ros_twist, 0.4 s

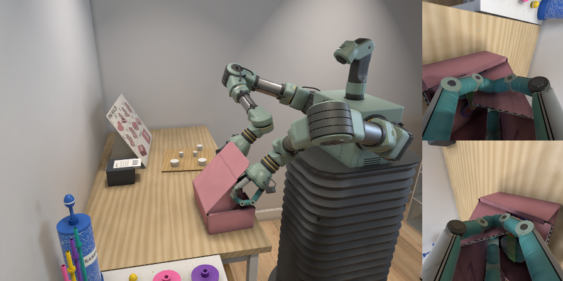R 500 -101 126, 72 0 -69, -58 54 -61, 0, tips 0 -7 145, 6 1 146, -7 5 146. L 510 123 115, 72 0 -69, 59 53 61, 0, tips 0 7 132, 5 -1 132, -10 -5 133. Base. Camera 781 949 677, -22 -90 -38, -97 23 -1

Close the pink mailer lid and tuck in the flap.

right_twist: {linear: {x: 0.000, y: 0.000, z: 0.000}, angular: {x: 0.00, y: 0.00, z: 0.00}}
right_gripper: {position: 0.006}
right_thumb: {thumb_x: 0.000, thumb_y: -0.074, thumb_z: 0.044}
right_index: {index_x: 0.087, index_y: 0.045, index_z: 0.074}
right_middle: {middle_x: -0.091, middle_y: 0.059, middle_z: 0.078}
left_twist: {linear: {x: 0.000, y: 0.000, z: 0.000}, angular: {x: 0.00, y: 0.00, z: 0.00}}
left_gripper: {position: 0.013}
left_thumb: {thumb_x: 0.000, thumb_y: 0.000, thumb_z: 0.000}
left_index: {index_x: 0.000, index_y: 0.000, index_z: 0.000}
left_middle: {middle_x: 0.000, middle_y: 0.000, middle_z: 0.000}
cmd_vel: {linear: {x: 0.000, y: 0.000}, angular: {z: 0.000}}
